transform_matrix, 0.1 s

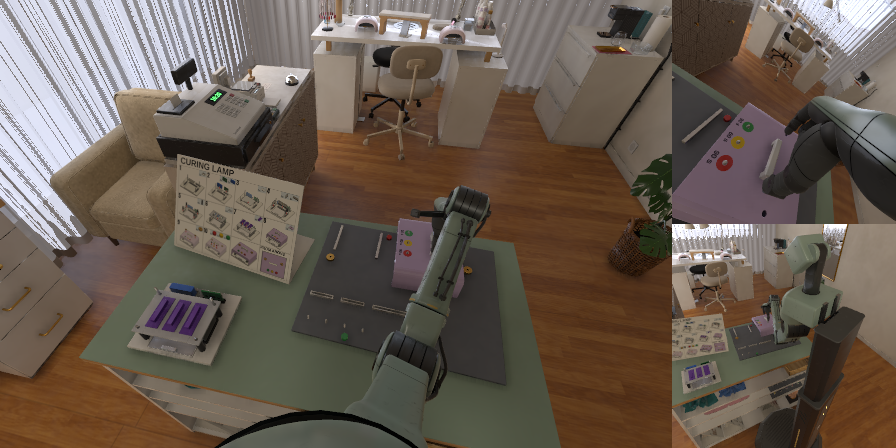R 676 -396 138, 1 -1 -100, 91 -41 1, 58, tips 20 3 149, 20 109 150, 8 52 89, -13 49 80. Base. Camera 109 -13 823, 69 -11 -72, -16 -99 0
matrix: 0.410 0.912 0.012 0.676 0.912 -0.410 -0.007 -0.396 -0.001 0.014 -1.000 0.138; gripper: 0.058; thumb: 0.020 0.003 0.149; index: 0.020 0.109 0.150; middle: 0.008 0.052 0.089; ring: -0.013 0.049 0.080
base: 0.000 0.000 0.000

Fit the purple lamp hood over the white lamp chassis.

matrix: 0.410 0.912 0.014 0.675 0.912 -0.410 0.002 -0.395 0.007 0.012 -1.000 0.123; index: 0.019 0.110 0.150; middle: 0.008 0.053 0.089
